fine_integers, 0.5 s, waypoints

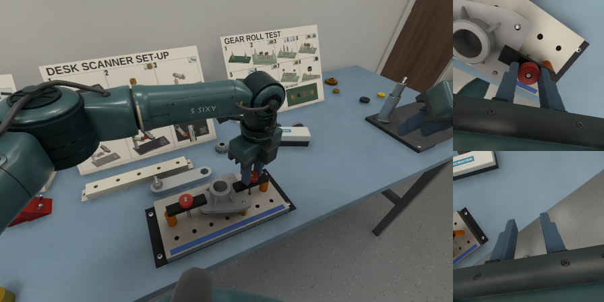R 400 -405 235, 49 -7 -87, -14 -99 0, 34. L 446 -111 95, 1 1 -100, 56 -83 0, 28. Base. Camera 112 -10 483, 73 -9 -67, -12 -99 0
39960,-40534,23473,29928,-2123,7997,3374,44607,-11131,9455,-30026,-9129,-127,2846,0,0,0

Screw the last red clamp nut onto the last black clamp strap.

40052,-40573,23545,29931,-2124,7993,3374,44558,-11122,9270,-30458,7333,-69,0,0,14,3
